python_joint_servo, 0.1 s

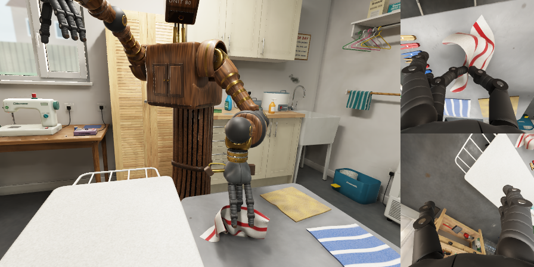R joints 111 -21 3 8 -113 -67, 675 14 1335, 0 0 -100, 0 100 0, 126, tips 0 -75 145, 23 74 147, 0 74 147, -23 74 147. L joints 10 42 89 39 -95 33, 504 511 859, 7 5 -100, -83 -56 -9, 0, tips 0 10 143, 23 -78 145, 0 -6 144, -23 -78 145. Torso joints 806. Camera 1038 668 1220, -86 -45 -24, -47 88 3
right.servo_j([1.932, -0.366, 0.057, 0.138, -1.965, -1.173])
right.gripper.move(0.126)
right.move_thumb(0.000, -0.075, 0.145)
right.move_index(0.023, 0.074, 0.147)
right.move_middle(0.000, 0.074, 0.147)
right.move_ring(-0.023, 0.074, 0.147)
left.servo_j([0.171, 0.729, 1.558, 0.676, -1.659, 0.577])
left.gripper.move(0.000)
left.move_thumb(0.000, 0.010, 0.143)
left.move_index(0.023, -0.078, 0.145)
left.move_middle(0.000, -0.006, 0.144)
left.move_ring(-0.023, -0.078, 0.145)
torso.move(0.806)

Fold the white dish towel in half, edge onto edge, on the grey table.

right.servo_j([1.917, -0.366, 0.085, 0.133, -1.978, -1.172])
left.servo_j([0.034, 0.805, 1.769, 0.719, -1.642, 0.751])
left.move_thumb(0.000, -0.017, 0.126)
left.move_middle(0.000, 0.032, 0.115)
